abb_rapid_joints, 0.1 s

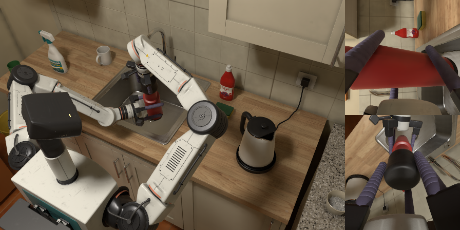R joints 125 18 81 89 84 95 -150, 604 64 347, 25 15 -96, -19 98 10, 71. L joints 111 49 42 122 -60 47 54, 657 66 164, 76 -64 -7, -22 -14 -97, 103. Torso joints 790. Camera -250 -617 1328, 56 37 -74, 50 -86 -6
T_ROB_R: MoveAbsJ [125.2,18.2,80.5,88.6,83.8,95.2,-149.8], vmax, fine, tool0;
T_ROB_R: g_MoveTo 71.1;
T_ROB_L: MoveAbsJ [110.8,49.2,41.7,122.0,-59.9,46.8,54.2], vmax, fine, tool0;
T_ROB_L: g_MoveTo 102.8;
Set_torso [790.0];

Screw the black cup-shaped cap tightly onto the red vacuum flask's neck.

T_ROB_R: MoveAbsJ [125.2,18.5,80.5,88.9,83.8,95.2,-149.8], vmax, fine, tool0;
T_ROB_R: g_MoveTo 61.8;
T_ROB_L: MoveAbsJ [111.0,49.2,41.6,122.1,-59.8,46.8,54.0], vmax, fine, tool0;
T_ROB_L: g_MoveTo 93.4;
